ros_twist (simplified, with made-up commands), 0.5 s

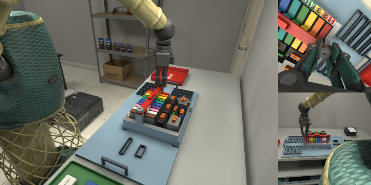R 700 101 1012, -1 0 -100, -15 99 0, 20. Base. Camera 784 -605 1372, -22 83 -51, 97 25 -1

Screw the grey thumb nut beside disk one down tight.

twist: {linear: {x: 0.000, y: 0.000, z: -0.002}, angular: {x: 0.01, y: 0.00, z: 0.00}}
gripper: {position: 0.033}
cmd_vel: {linear: {x: 0.000, y: 0.000}, angular: {z: 0.000}}
